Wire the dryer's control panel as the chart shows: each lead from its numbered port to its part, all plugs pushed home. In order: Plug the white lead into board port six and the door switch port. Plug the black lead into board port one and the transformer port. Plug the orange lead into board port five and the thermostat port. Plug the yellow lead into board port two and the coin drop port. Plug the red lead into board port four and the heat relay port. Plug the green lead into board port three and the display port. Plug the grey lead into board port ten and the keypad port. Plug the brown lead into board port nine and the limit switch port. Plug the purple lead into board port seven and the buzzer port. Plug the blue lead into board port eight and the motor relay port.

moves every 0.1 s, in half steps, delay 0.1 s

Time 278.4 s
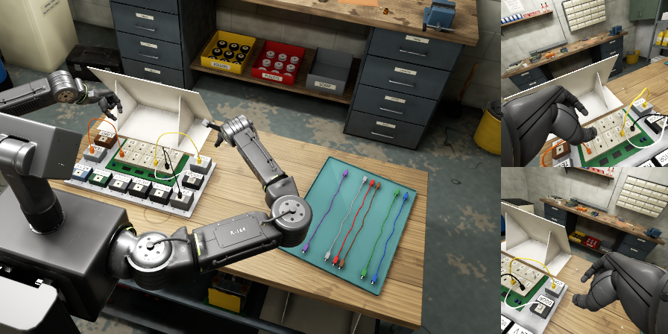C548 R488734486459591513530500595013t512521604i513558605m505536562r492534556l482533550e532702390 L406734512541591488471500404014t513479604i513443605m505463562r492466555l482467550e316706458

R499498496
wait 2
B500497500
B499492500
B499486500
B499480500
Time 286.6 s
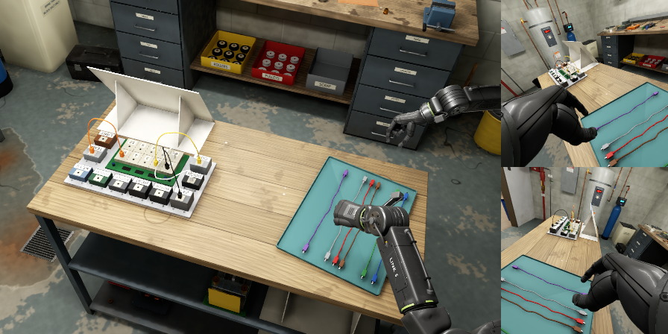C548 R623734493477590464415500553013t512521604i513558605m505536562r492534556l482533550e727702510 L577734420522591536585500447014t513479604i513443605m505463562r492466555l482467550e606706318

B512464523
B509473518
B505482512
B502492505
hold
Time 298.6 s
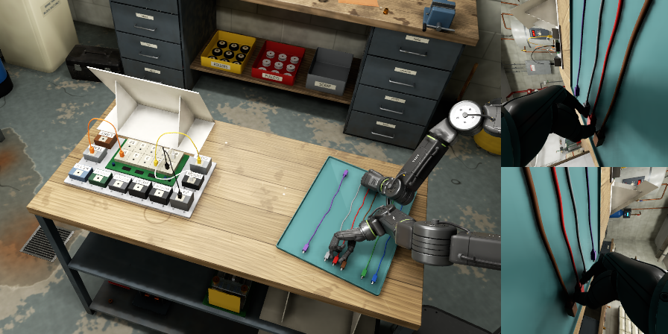C548 R623797502534571562412501547007t513525605i513553605m505536563r492534556l482533550e673711493 L581797424466571438588499452007t512475605i513447605m505463563r492466556l482467550e618712385

R503500501 L502504499
hold
R502500499t500501499 L502498499
Li499498501
L500496500
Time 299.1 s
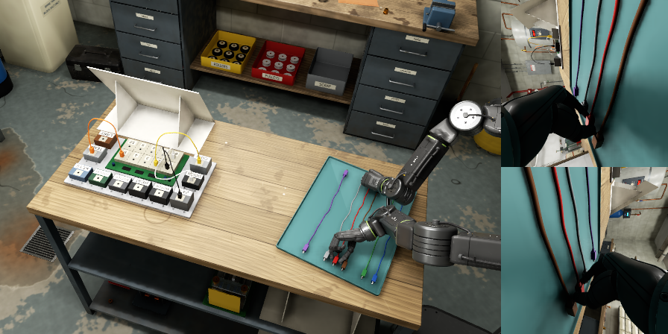C548 R623797502534571562412501547007t512525605i513553605m505536563r492534556l482533550e673711493 L581797424466571438588500452007t512475605i513447605m505463563r492466556l482467550e618713385

R502498499 Li500499500
Rt500499500
Li500500499
hold
L502502499
L502504499
hold
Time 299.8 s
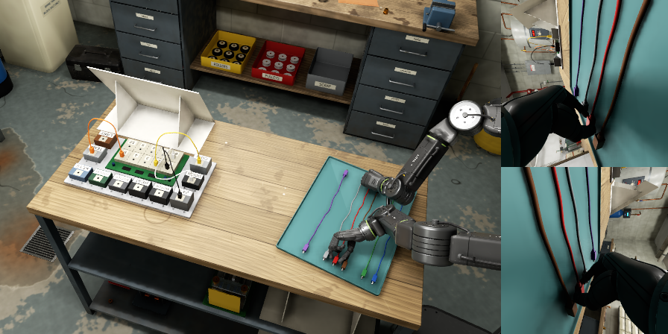C548 R623797502534571562412501547007t512525604i513553605m505536563r492534556l482533550e673711493 L581797424466570438588499452008t512475605i513446605m505463563r492466556l482467550e618713385

Ri499501500
hold
Ri500501500
hold
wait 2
Rt500503500i500496500 Lt500494500i500503501
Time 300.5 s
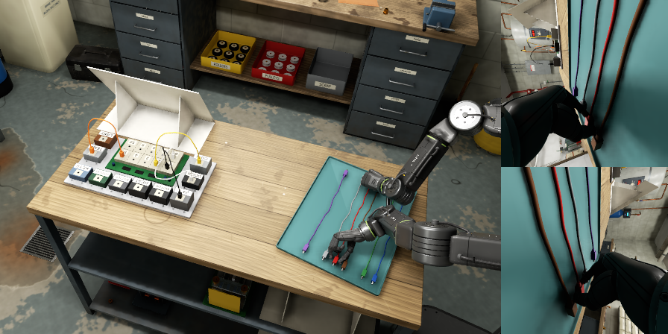C548 R623797502534571562412501547008t513525604i513554605m505536563r492534556l482533550e673711493 L581798425466570438588499452008t512475605i513446605m505463563r492466556l482467550e618713385

hold
Rt500503501i500495500 Lt500494500i500505500
Rt500503501i501495500 Lt500494500i501507500
Rt500504500i501494500 Lt501496499i501506499
Rt500503499i500496499 Lt501491496i502511496m500500498r500500498l500500498
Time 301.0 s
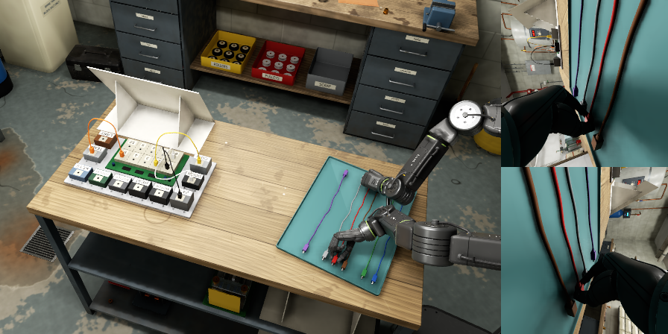C548 R623797502534571562412501547003t513528605i513550606m505536563r492534556l482533550e673711493 L581798425466570438588499452002t512470606i513449607m505463563r492466556l482467550e618713385

Rt501508497i502491496m500500498r500500498l500500499 Lt502486494i503515494m500500497l501500498
Rt501513495i502487494m500500497l501500498 Lt501491496i502509496r500500497
Rt501508497i501492497r500500497 Lt501492497i501508497m500500497l501500498
Rt501506498i501494498m500500497l501500498 Lt501491497i501510496r500500498
Rr500500498l500500498 Lt501492498i501508498m500500497r500500498l500500498
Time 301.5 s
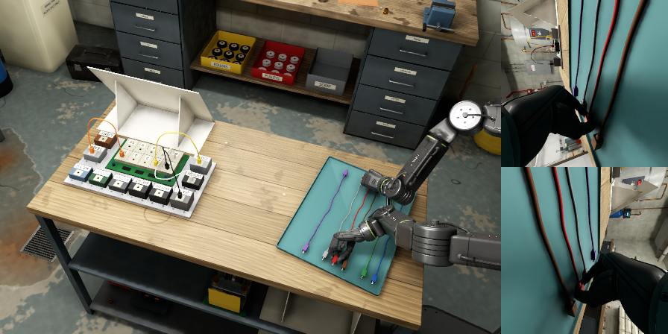C548 R623797502534571562412501547002t513528604i513548605m505537560r492534553l483533548e673711493 L581798424466570438588499452001t513470604i513450606m505463559r492466553l483467548e618713385

Rm500500497r500500498l500500498 Lt501493498r500500498l500500498
Ri501495498r500500498l500500498 Lm500500497r500500498
Lr499500498
Rm500500498r500501498l500501499 Lr499499498l500499499
hold
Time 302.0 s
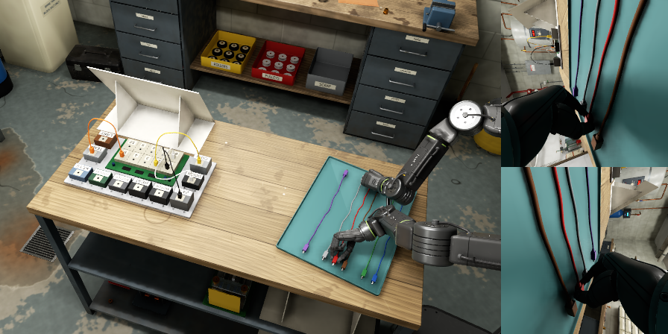C548 R623797502534571562412501547002t513528604i513549605m505537557r492533551l482533545e673711493 L581798425466570438588499452001t513470604i513450606m506463555r492466550l483467545e618713385

hold
R502494499499500503500 L502494499502500499500
R501488497496500505500 L502488499505500497500
R500474496488500506500 L503476501512500494500
R500462496480500510500 L504462503520500490500
R501450493472500515500 L506452504527500486500
